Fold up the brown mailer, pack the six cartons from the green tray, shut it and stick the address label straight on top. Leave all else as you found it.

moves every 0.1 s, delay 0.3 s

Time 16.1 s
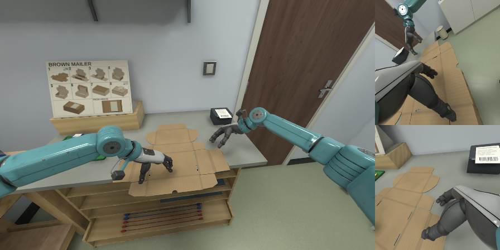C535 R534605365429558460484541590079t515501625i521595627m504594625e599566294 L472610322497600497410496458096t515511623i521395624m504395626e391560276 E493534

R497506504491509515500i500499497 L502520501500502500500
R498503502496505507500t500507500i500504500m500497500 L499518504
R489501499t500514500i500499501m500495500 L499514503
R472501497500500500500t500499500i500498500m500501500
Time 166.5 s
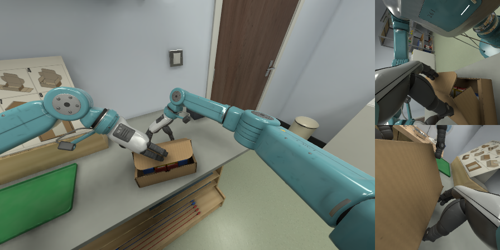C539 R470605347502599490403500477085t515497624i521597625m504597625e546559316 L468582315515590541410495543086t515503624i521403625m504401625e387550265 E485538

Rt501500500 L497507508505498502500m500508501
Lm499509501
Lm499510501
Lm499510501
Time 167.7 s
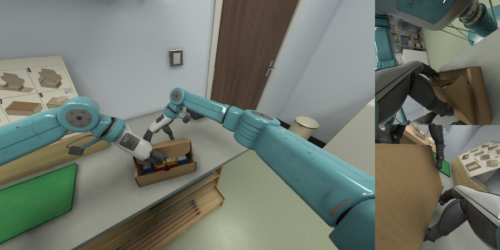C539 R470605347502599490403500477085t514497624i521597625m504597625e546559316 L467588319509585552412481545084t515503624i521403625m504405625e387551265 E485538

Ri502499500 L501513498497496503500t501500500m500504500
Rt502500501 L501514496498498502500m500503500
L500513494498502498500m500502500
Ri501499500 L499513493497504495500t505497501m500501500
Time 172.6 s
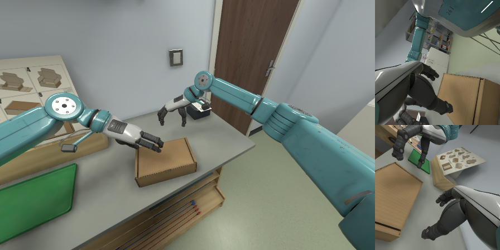C539 R488585364479597509402479505072t515504625i521591625m504591625e577557314 L465582322530591529406524524077t515498625i521407626m504405626e386555262 E485538

R546494536512524517500t500505500i500495500m500495500 L500500515495487501500m500505500
R545497536513524517500t500510500i500495500m500492500 L501500514495487501500t500496500i500504500m500505500
R544499536513524517500t500504500i500495500m500495500 L500501514495487501500t500496500i500504500m500504500
R543500535513523518500t500507500i500490500m500491500 L500501515494487501500i500504500m500505500
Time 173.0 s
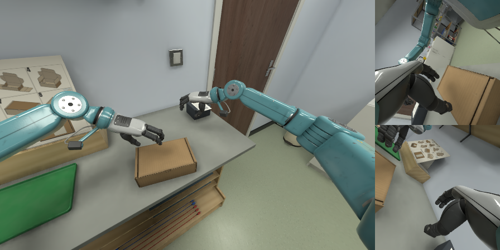C539 R504581377464588533415455528059t515510624i521584625m504584625e593561307 L465582328525593526403524506070t515495625i521411626m504410625e387554264 E485538

R540500534513522517500t500503500i500495500m500495500 L500501515495487501500t500496500i500504500
R540502535513522517500t500507500i500493500m500492500 L500501515495487501500i500502500m500501500
R544505537513524517500t500509500i500495500m500495500 L500501514495487500500i500503500m500503500e506490506
R538508531510520514500t500503500i500495500m500495500 L501500514495487500500t500496500i500505500m500505500
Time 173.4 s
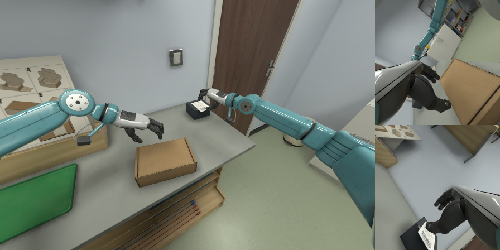C539 R525579395461567563445428542040t515519624i521574625m504574625e601572298 L465583334518596522404522483059t515491625i521416626m505417625e390550267 E485538

R522508516505512508500t500503500i500495500m500496500 L500500515495487501500t500496500
Ri500498500m500499500 L500501515495487501500t500496500i500505500m500505500
Rt500508498i500495499m500498499 L500501515495487501500t500496500
R499500501t499500500i500499500m500499500 L500500515495487501500t500496500i500505500m500505500
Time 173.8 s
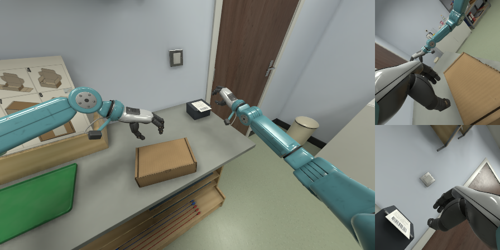C539 R541580408469548582475412541027t515525624i521568625m504567625e590590294 L465584340514597518409519464051t515487625i521421626m505421625e393547270 E485538

Rt500504499i500496499m500498499 L500501515494487501500t500496500
Rt500498501i500501501m500500501 L500501515494487501500t500496500i500505500m499504500
L500500515495487501500t500495500
L500501512496489501500t500496499i500504499
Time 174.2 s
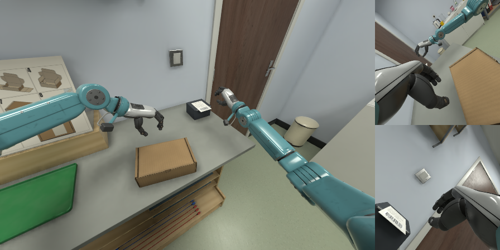C539 R542580409470547583476412541021t515529624i521564625m504565625e589591294 L465584347509599512417514446041t515482625i521426626m505426625e397544273 E485538

Ri500501500 L500501507t500499500i500500499m500501500
L500500502500498500500t500499500i500499500
hold
hold
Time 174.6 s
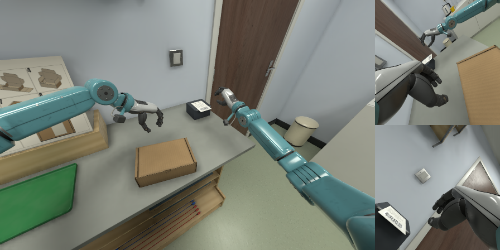C539 R542580409470547583476412541023t515528624i521565626m504565626e588591294 L465584352507600506427509432032t515477624i521431625m504429625e401542276 E485538

hold
hold
B497498503
B487493513
B473485526
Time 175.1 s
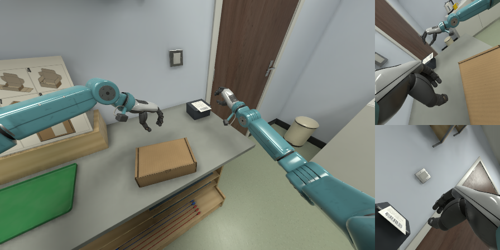C539 R542580409470547583476412541023t515528624i521565626m504565626e588591294 L465584352507600506428509431032t515477624i521429625m504430625e401542276 E485538

B463479536
B460477539
B465479534
B476486523
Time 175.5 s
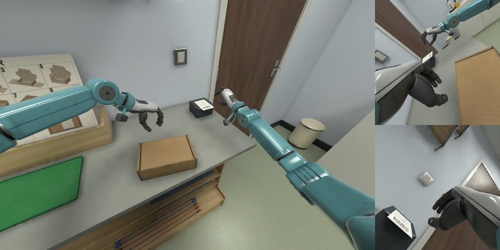C539 R542580409470547583476412541023t515528624i521565626m504565626e589591294 L465584352507600506428509432032t515477624i521429625m504430625e401542276 E485538

hold
hold
hold
hold
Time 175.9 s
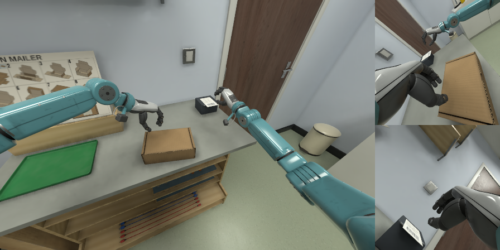C539 R542580409470547583477412541023t515528624i521565626m504565626e588591294 L465584352507600507428509432032t515477624i521429625m504430625e400542276 E485538

hold
hold
hold
R501517500
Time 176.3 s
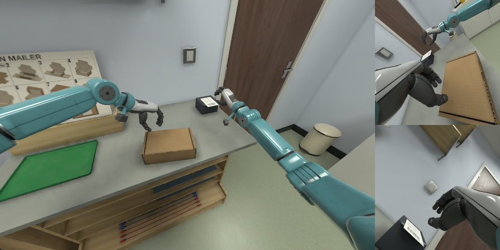C539 R542580409470547583476412541023t515528624i521565626m504565626e588591294 L465584352507600506428509432032t515477624i521429625m504430625e401542276 E485538

R503532499
R502538502
R500534506500501500500
R496525513
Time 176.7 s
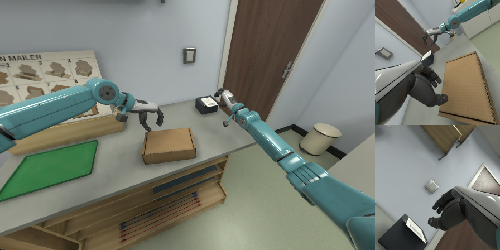C539 R542587409470547583476412541023t515528624i521566626m504565626e589592293 L465584352507600506428509432032t515477624i521429625m504430625e401542276 E485538

R494516519
R493507521
R494503517t500503500i500496500m500496500
R496500510t500506500i500494500m500494500
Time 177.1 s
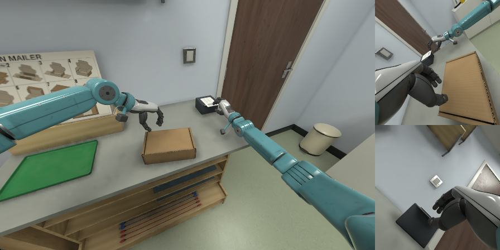C539 R541597413471546584477412541023t515528624i521566626m504565626e586591295 L465584352507600506428509432032t515477624i521429625m504430625e401542276 E485538

Ri500494500m500494500
Rt500505500i500493500m500494500
Rt500505500i500493500m500494500
Rt500505500i500493499m500494499
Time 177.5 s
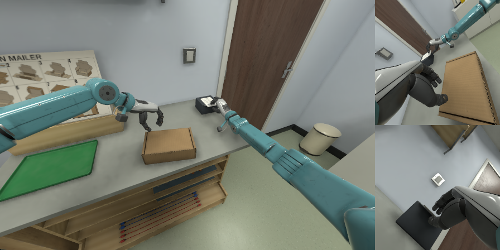C539 R539598419471547584477412541013t515532625i521560626m504560626e580586302 L465584352507600506428509432032t515477624i521429625m504430625e401542276 E485538

Rt500505500i500494499m500494499
Rt500505500i500498500
Rt500502499i500498499m500500499
Rt500507497i499494498m500499499
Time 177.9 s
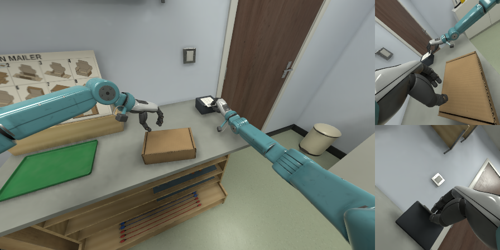C539 R539598419471547584477412541001t515537625i521554626m504553625e580586302 L465584352507600506428509432032t515477624i521429625m504430625e401542276 E485538

Rt501513495i499490496m500497498
Rt501515494i499488495m500495498
hold
hold
Rt501515495
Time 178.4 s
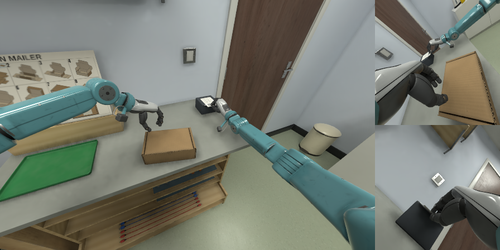C539 R539598419471547584477412541000t515539624i521553626m504552625e580586302 L465584352507600506428509432032t515477624i521429625m504430625e401542276 E485538

hold
hold
hold
hold
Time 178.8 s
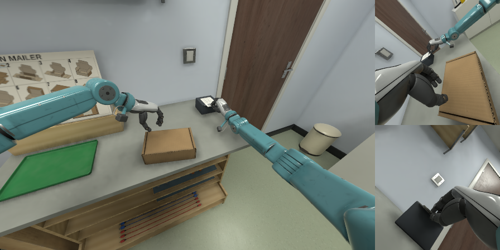C539 R539598419471546584477412541000t515539624i522552625m504552625e580586302 L465584352507600506428509432032t515477624i521429625m504430625e401542276 E485538

L500499501
hold
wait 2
R501498496
R503494492
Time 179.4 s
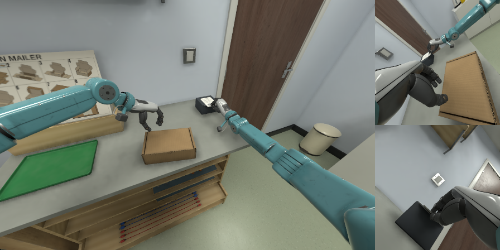C539 R539598419471546584477412541000t515540624i522552625m504552625e580586302 L465584352507600506428509432032t515477624i521429625m504430625e401542276 E485538

R504490488 L500500499
R506486485
R504484486
R504481487
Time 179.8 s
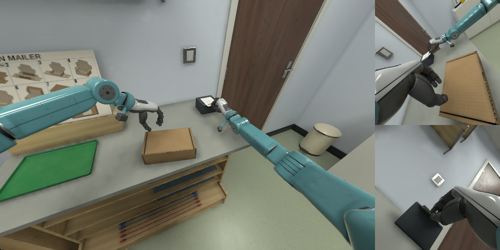C539 R540597417471547583477412541000t515541624i522552625m504552625e581587300 L465584352507600506428509432032t515477624i521429625m504430625e401542275 E485538

R503476487
R500472487
R494470487
R486470485
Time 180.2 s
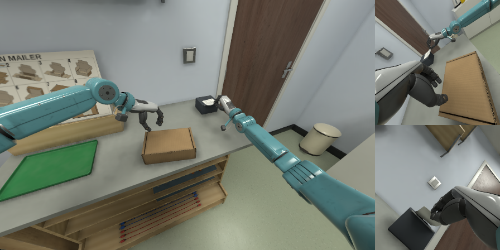C539 R542588410471547583477412541000t515541624i522551625m504552625e587591294 L465584352507600506428509432032t515477624i521429625m504430625e401542276 E485538

R474477475500502500500
R465487465500503500500
R461494460500504500500
R461495459500504500500e450529472
